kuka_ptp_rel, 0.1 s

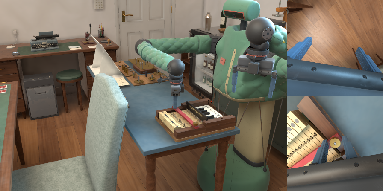R joints 93 8 -89 101 -87 91 118, 627 227 896, 0 0 -100, -42 -91 0, 35. L joints 150 82 -122 91 98 -116 48, 597 752 1166, 0 0 -100, -64 77 0, 110. Torso joints 523. Camera 1269 1499 1557, -31 -86 -39, -94 35 -2

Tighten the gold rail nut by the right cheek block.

R: PTP_REL {A1 0.07, A2 -0.10, A3 0.08, A4 -0.10, A5 0.09, A6 0.07, A7 0.00}
